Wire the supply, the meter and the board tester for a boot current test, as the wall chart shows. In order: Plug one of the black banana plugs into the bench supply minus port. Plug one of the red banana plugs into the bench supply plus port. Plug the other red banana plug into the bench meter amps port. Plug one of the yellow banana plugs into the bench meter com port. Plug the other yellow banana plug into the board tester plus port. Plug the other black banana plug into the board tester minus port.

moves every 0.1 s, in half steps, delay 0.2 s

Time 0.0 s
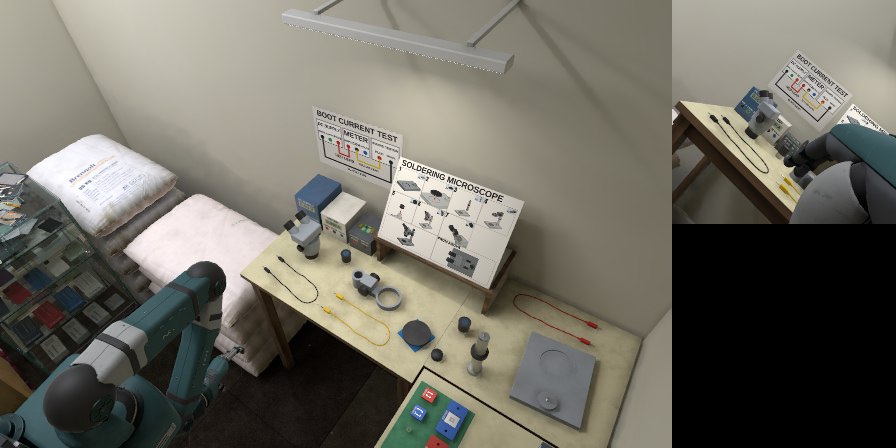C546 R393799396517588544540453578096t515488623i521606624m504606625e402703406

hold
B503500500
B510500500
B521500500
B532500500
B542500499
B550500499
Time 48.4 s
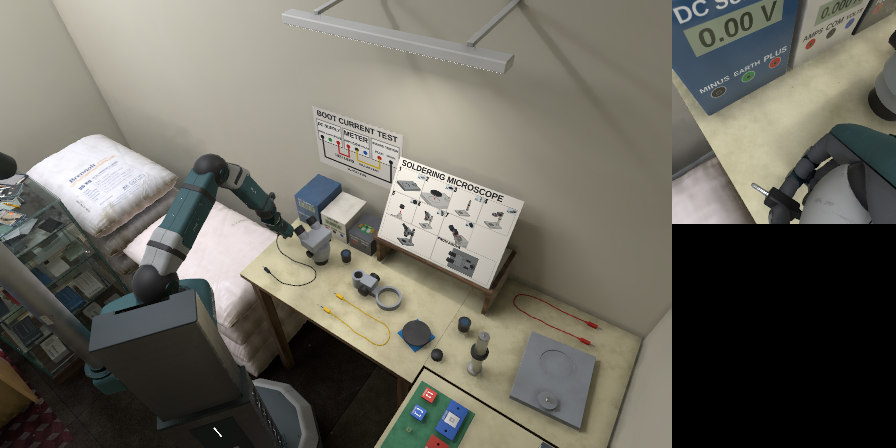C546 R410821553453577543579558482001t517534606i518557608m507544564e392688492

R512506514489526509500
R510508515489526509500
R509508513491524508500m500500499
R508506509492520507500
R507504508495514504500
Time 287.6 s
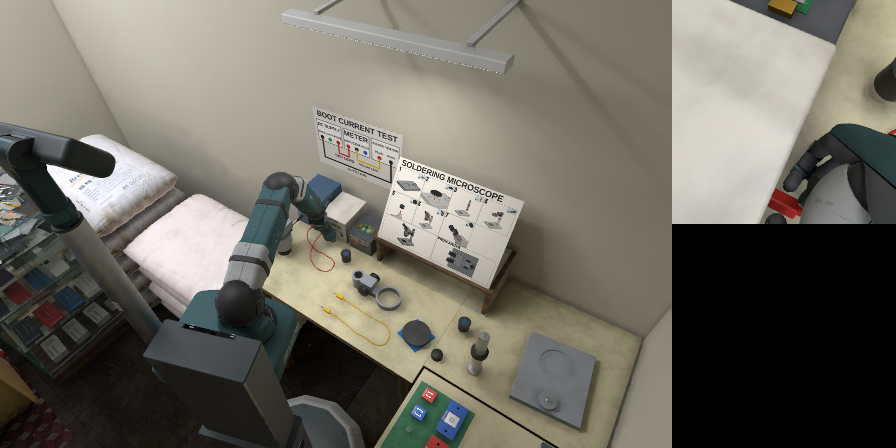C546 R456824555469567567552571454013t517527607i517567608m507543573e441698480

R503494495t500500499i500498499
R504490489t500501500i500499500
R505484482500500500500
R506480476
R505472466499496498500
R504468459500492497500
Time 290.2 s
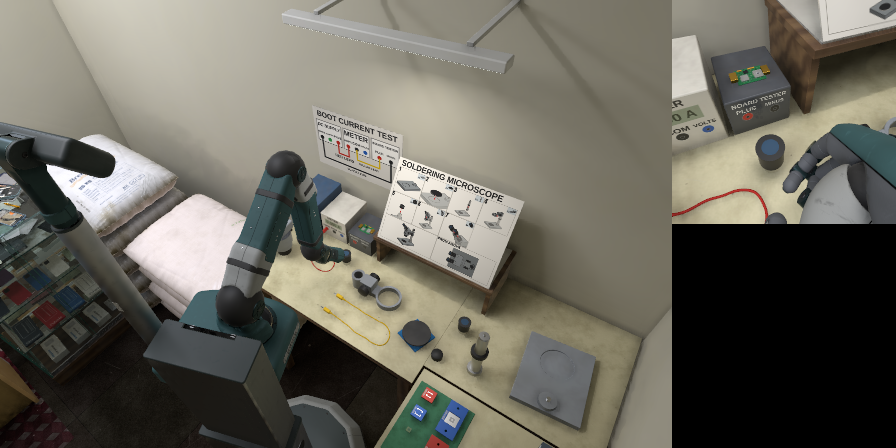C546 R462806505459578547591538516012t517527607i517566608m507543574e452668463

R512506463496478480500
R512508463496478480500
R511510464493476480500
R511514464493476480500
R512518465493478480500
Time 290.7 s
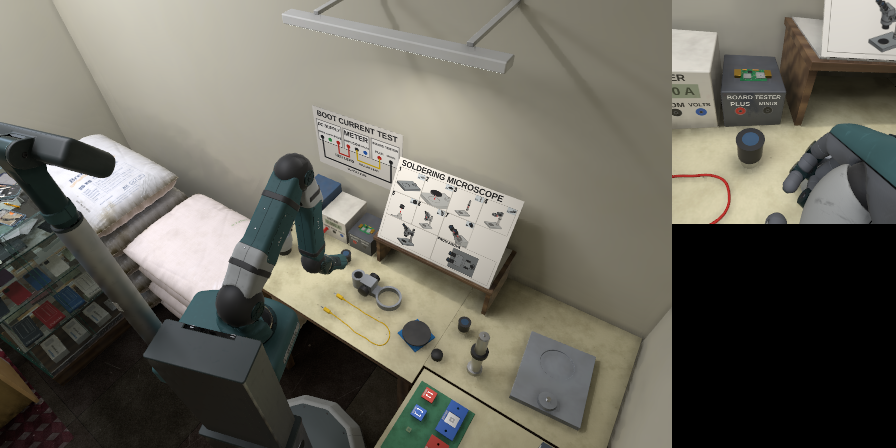C546 R465808494466587536591521535012t517527607i517566608m507543574e457670461

R511522467491478481500
R511526467490476479500
R511530467490476479500
R511532470490478479500
R512532471490478482500
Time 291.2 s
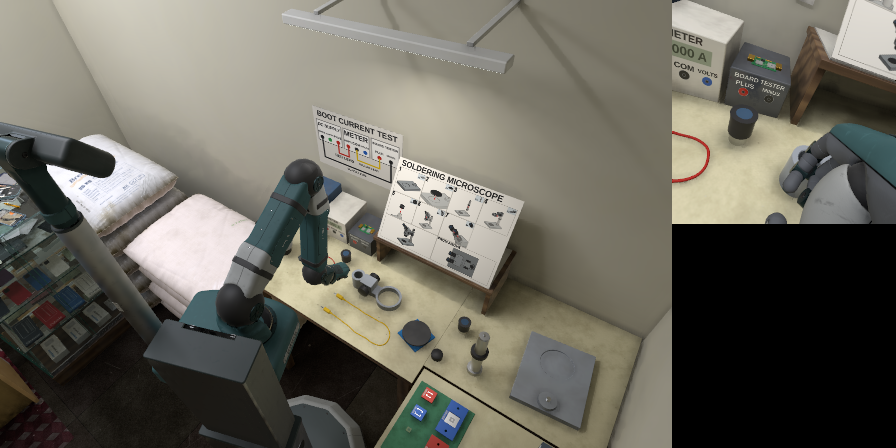C546 R469814484478595521583507555012t517527607i517566608m507543574e462675462

R510530475490480485500
R511526480491484487500
R508518485494488490500
R505512490496492493500
R503506495
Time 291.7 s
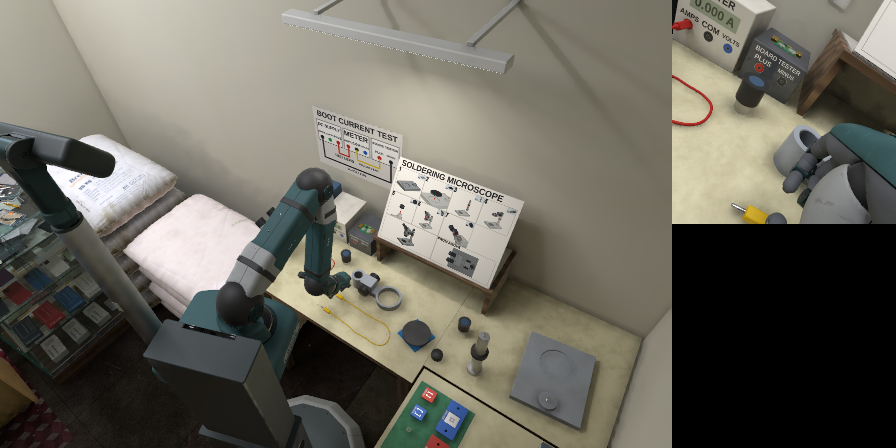C546 R472822477489599510573501568012t517527607i517566608m507543574e468683463

R502502499499498498500
hold
R500500500
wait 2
R500504500
R501506502
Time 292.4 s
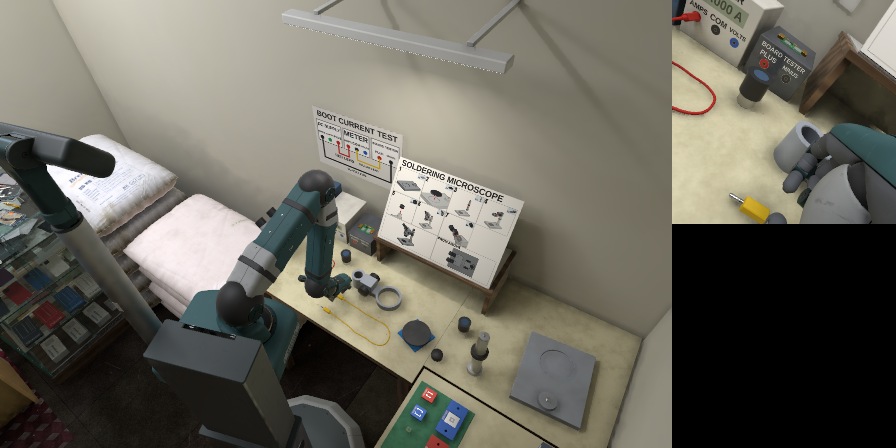C546 R472823476492599508571500570012t517527607i517566608m507543574e469685463

R501510502
R501512502
R500516503
R501520504501502502500
R501522504
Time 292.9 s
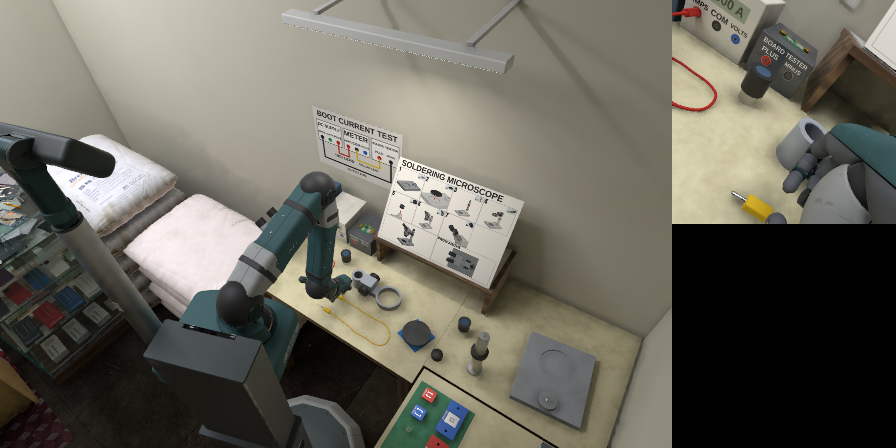C546 R472826476492599508571500570012t517527607i517566608m507543574e469687463

R500522503
R500518503
R500516503
R500514503
R500510503
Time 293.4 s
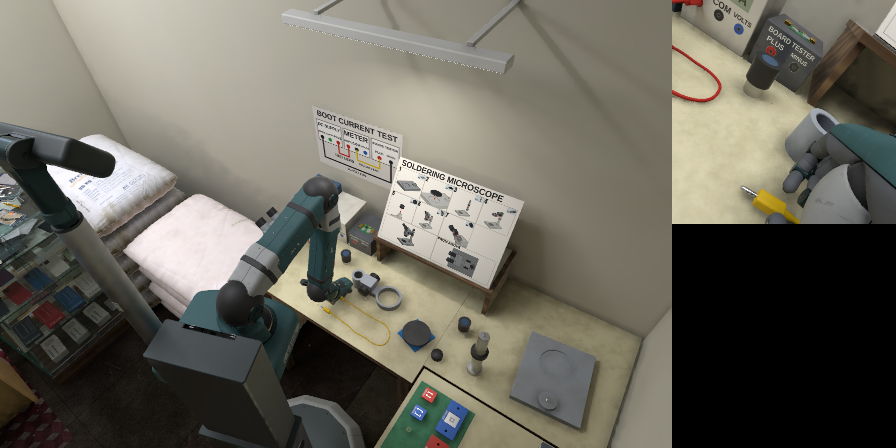C546 R473831477491599509572500570012t517527607i517566608m507543574e470692465

hold
hold
R500500500
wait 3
R500502500
R500504500
R502504499
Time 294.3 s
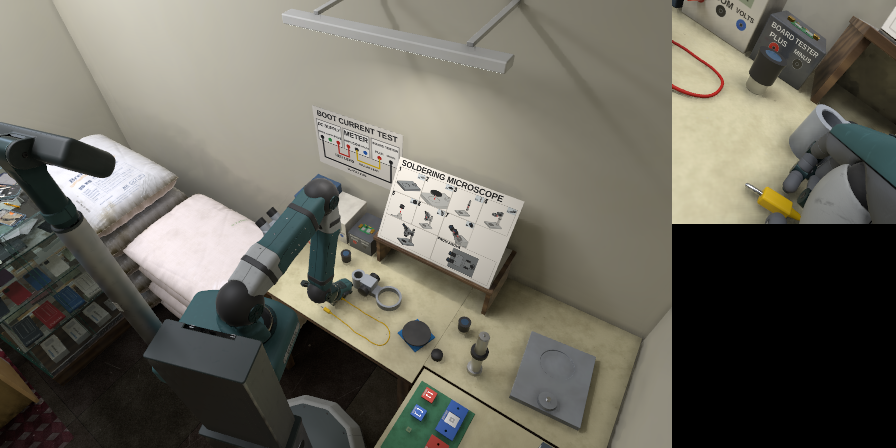C546 R473833478491599509572500570012t517527607i517566608m507543574e470695466

R502504499
hold
R500502500
hold
R500502500
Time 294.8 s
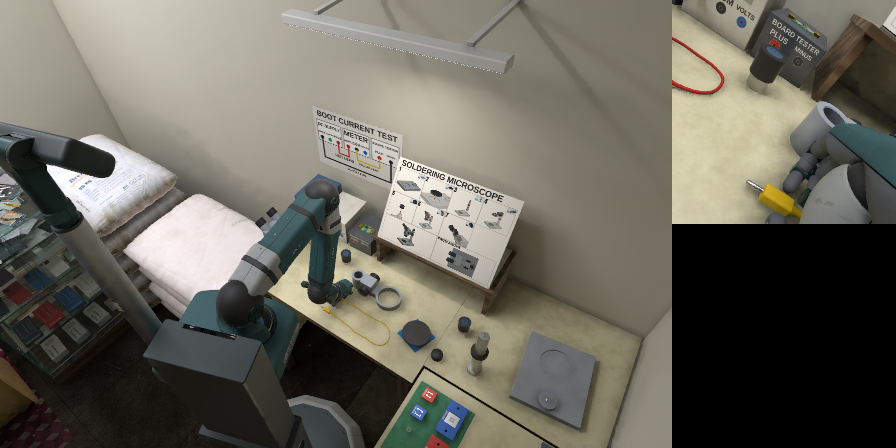C546 R473834478491599509572500570012t517527607i517566608m507543574e471696466

R500502500
R500502500
R500502500
R500502500
hold
Rt500501500
hold
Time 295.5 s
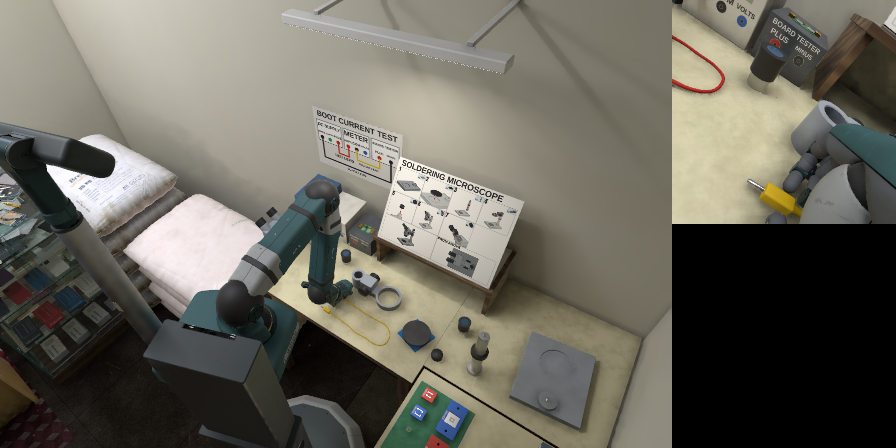C546 R473834478491599509572500570011t517528606i517566608m507543574e471696466

hold
Rt501505500i501495500
hold
Rt500504500i500495500
Ri500495500
Rt500502500i501495500
Rt500502500i501495500
R500502500t500499500i500499500
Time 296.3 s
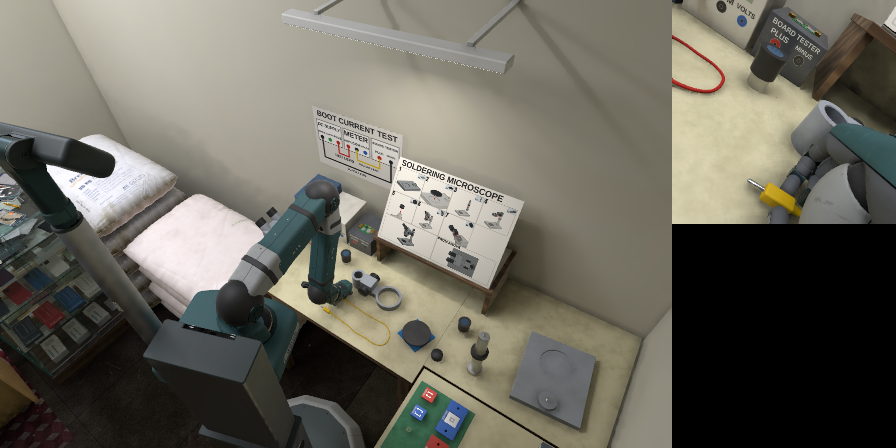C546 R473834478491599509572500570003t518533606i518559608m507543574e471696466

Rt500501499i500499499m500500499
Rt500502498i500498498m500500497
hold
Rt500503499i500496499m500500497
Rm500500497
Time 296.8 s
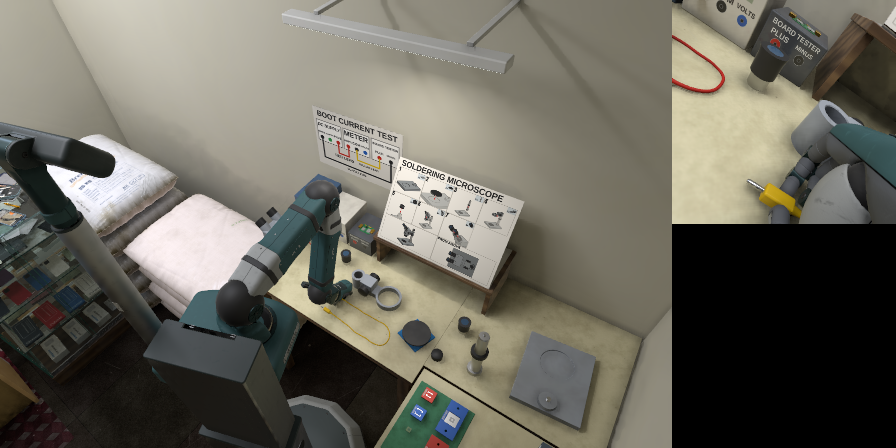C546 R473834478491599509572500570001t518534605i519557607m507543572e471696466

R500502500m500500497
Rm500500497
hold
Rt500502499m500500497
hold
R498502501501502502500
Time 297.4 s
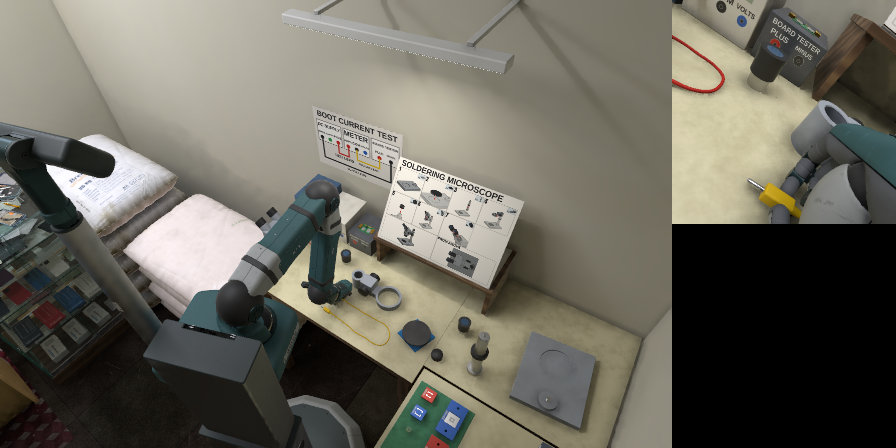C546 R473834478491599509572500570001t518534606i518557608m507543567e471696466

R498502501503504503500m500501499
R495502504504506505500
R494502505505508506500
R492502507508512506500
R491502508511514509500
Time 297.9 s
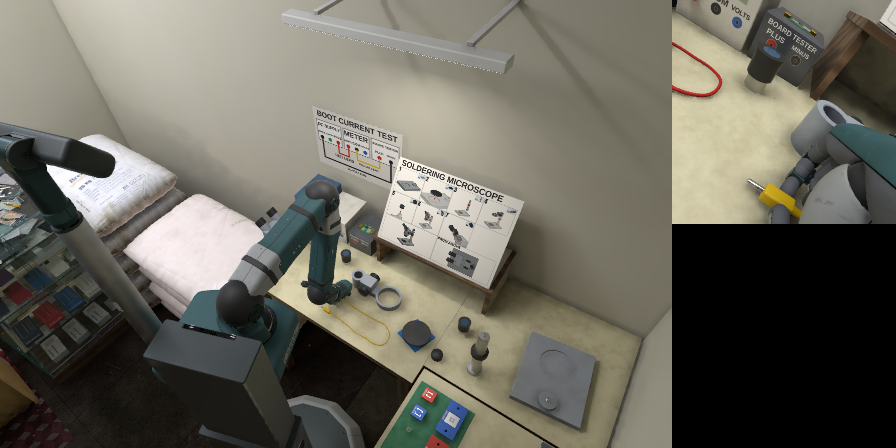C546 R472834478489599512574500567001t518534606i518557608m507544565e471697466

R491502511512516511500
R491502511514516509500
R491502511514516509500
R491502511514516509500
R489502512516514510500
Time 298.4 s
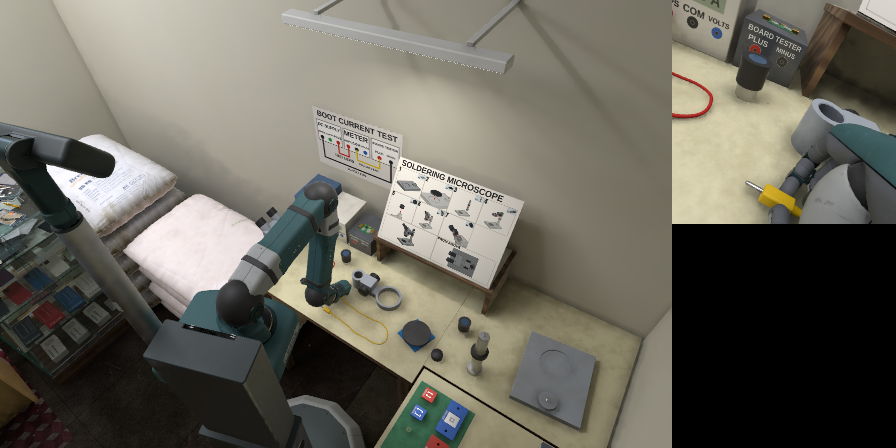C546 R470834481484596523582500557001t518534606i518557608m507544564e469699467

R489502512516514510500
R491502511515514508500
R492502509514512507500
R495502510511508506500
R497502508508506503500
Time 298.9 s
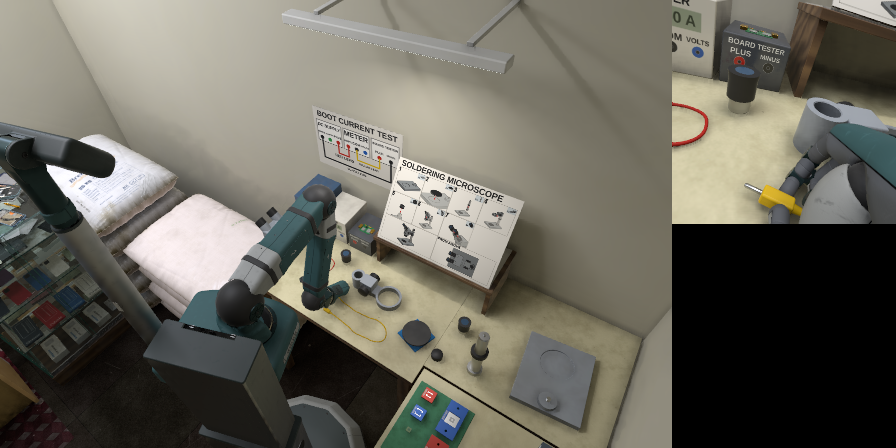C546 R468834484481591537588500547001t518534606i518557608m507544564e468703469

R497502505505504503500
hold
hold
hold
R497494503t500504498i501494497
R497486505t501507497i502492495
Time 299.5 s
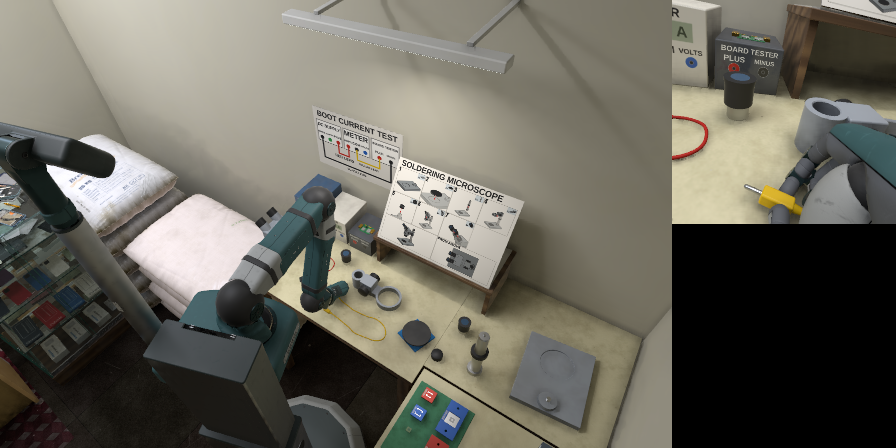C546 R467834486480588544591500542001t518534606i518557608m507544564e467705470

R498482504m500501499
R498480504t501508497i502491495
R500480506
R500482506500500500500m500500499
R500482506
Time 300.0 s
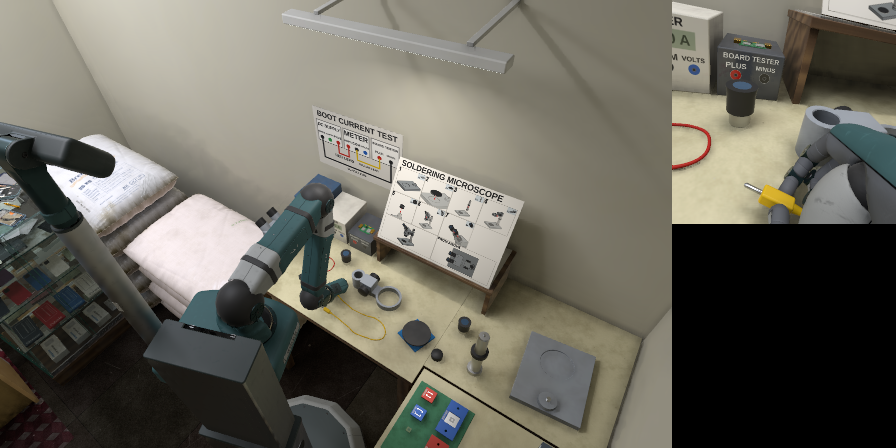C546 R466831486479588544590500543002t518534606i519557608m507545564e466702470

R498484504
R498490504500500500500
R498496501
R500500500500500500500
hold
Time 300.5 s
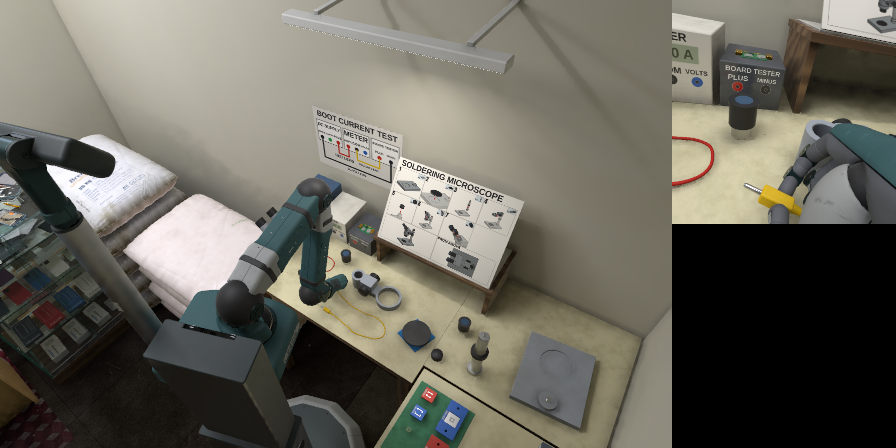C546 R466827488479587544590500543001t518534606i520557608m507545563e465697470

R500500500
hold
hold
R497500500
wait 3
R497496505t502513493i502486491m500500501
R494494511500500503500t502519489i503482487
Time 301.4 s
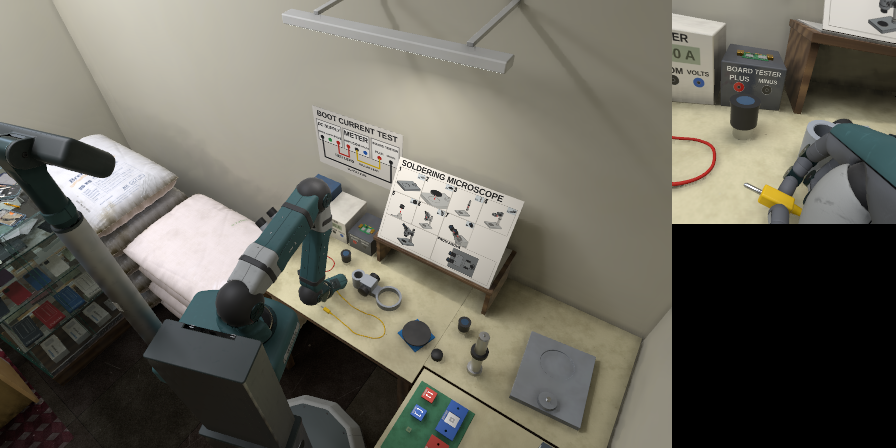C546 R466826488479587544590501543001t518534606i520557608m507545563e465697470

R489490515500498506500
R486488520500498506500i504481487m500500499
R480484526499498508500t501516491i503484490
R477480531498500510500t500512494i502488493m500501498
R475478532498500513500t500509496i502491495
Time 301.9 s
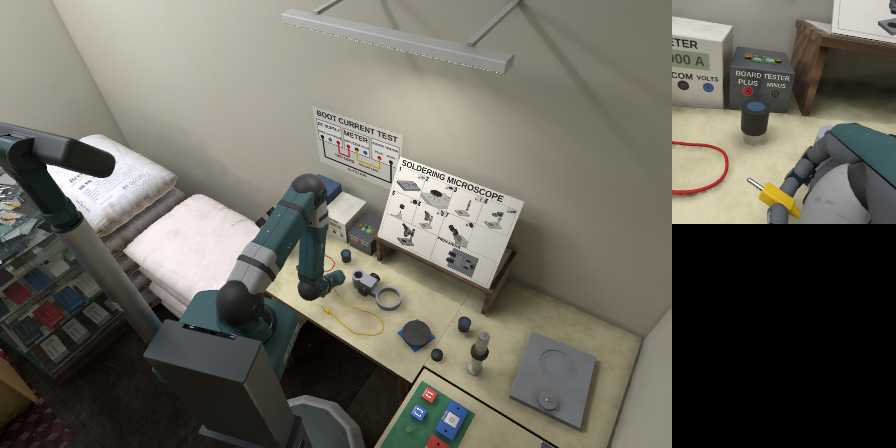C546 R463824491475587543590504544001t519534607i519556608m507545563e462694471

R475480532496502514500
R476482534496504514500i499490494m500499500
R478482533498506515500
R479482534496508517500
R480484538493512519500
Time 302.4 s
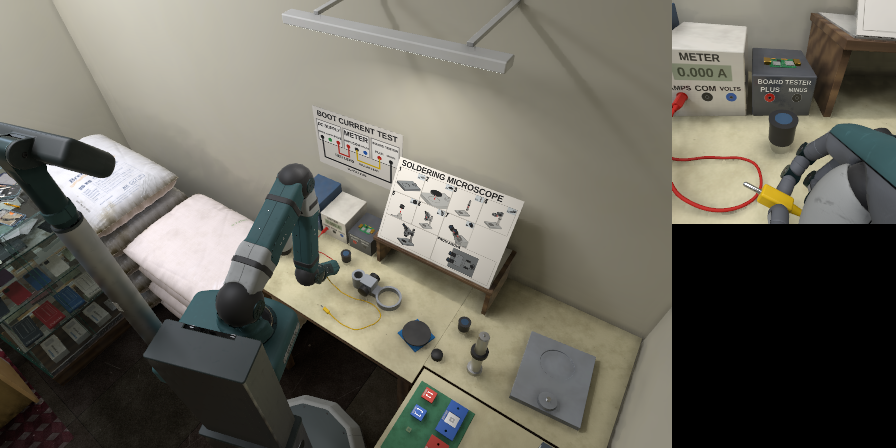C546 R457819500466584542589516542001t518534607i521556608m507545562e455685471

R483488536494516521500
R485490532494518521500
R488490532493518519500
R489490530492520521500
R490490528493520519500
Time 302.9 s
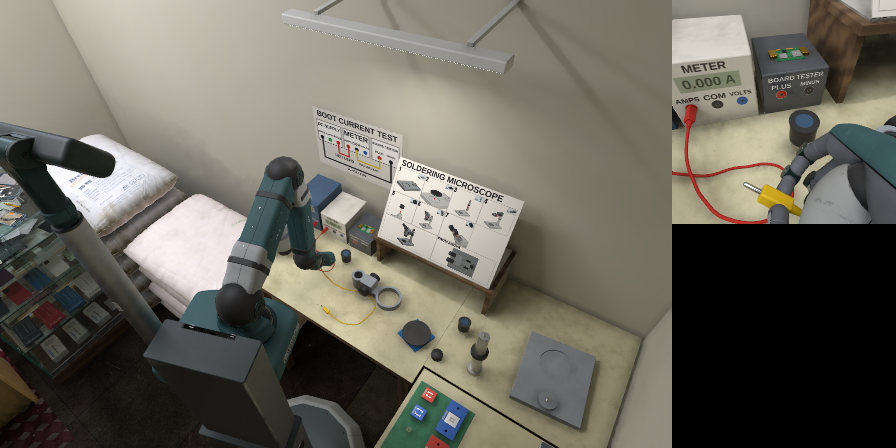C546 R452816509456579543590534529001t518534607i521556608m507545562e448679471

R491492526492520518500
R493494525493522517500
R495494525493524517500
R497494524493524517500t502510495i500489493m500500501
R498496525493524514500
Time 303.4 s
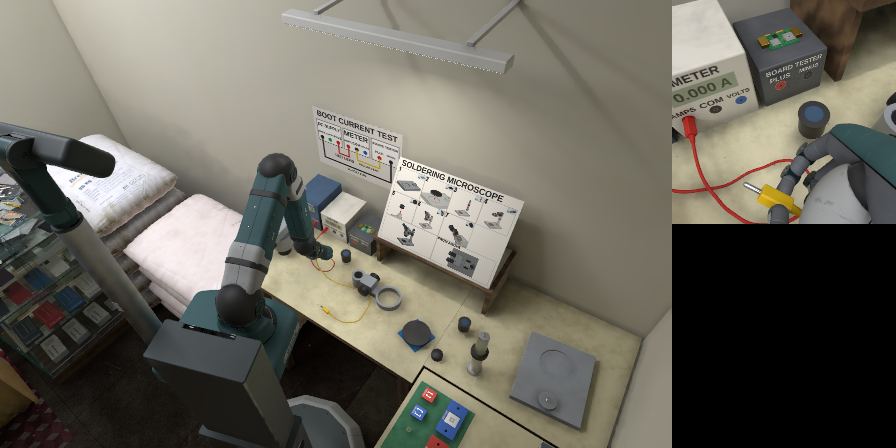C546 R449814516452574547586550509001t518534607i521556608m507545562e444675470

R498498525493524514500
R498498525495524512500
R502500527495524512500t502511494
R504504529495526512500
R508510530496526511500
